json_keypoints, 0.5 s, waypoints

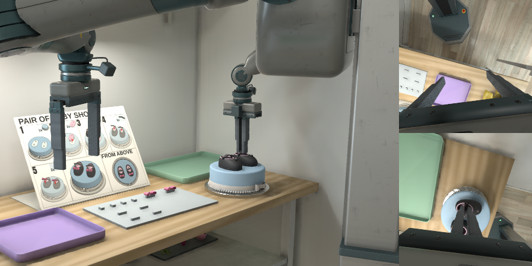R 345 -669 133, -2 -3 -100, -95 31 1, 10. L 504 137 266, 0 0 -100, 0 100 0, 128. Base. Camera -131 1167 549, 32 -93 -19, -94 -33 2
{"right": {"points": [347.9, -665.4, 253.0, 359.3, -673.7, 132.9, 330.8, -664.4, 133.3]}, "left": {"points": [503.8, 136.7, 385.6, 503.5, 210.9, 265.7, 503.6, 62.9, 265.5]}, "base": [0.0, 0.0, 0.000]}

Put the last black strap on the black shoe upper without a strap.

{"right": {"points": [346.8, -665.9, 252.2, 363.9, -675.6, 132.1, 325.7, -663.0, 132.4]}, "left": {"points": [503.8, 136.7, 385.6, 503.4, 210.8, 265.7, 503.5, 62.8, 265.6]}}
